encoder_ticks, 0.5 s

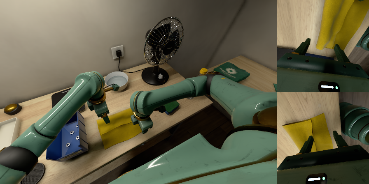R joints 59 40 -85 130 92 -113 34, 306 -136 46, 5 0 -100, -100 -1 -5, 66. L joints 54 7 -60 95 106 -146 37, 416 7 88, 0 0 -100, -100 -1 0, 80. Torso joints 402. Base. Head -25 50. Camera 115 -33 555, 58 -27 -77, -42 -91 0
2717,2508,1079,3524,3095,757,2437,66,2658,2126,1367,3124,3259,392,2467,80,402,0,0,2048,1763,2616

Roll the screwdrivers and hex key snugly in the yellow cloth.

2759,2508,1088,3526,3180,746,2445,70,2680,2131,1344,3095,3231,455,2417,85,403,0,0,2048,1764,2616
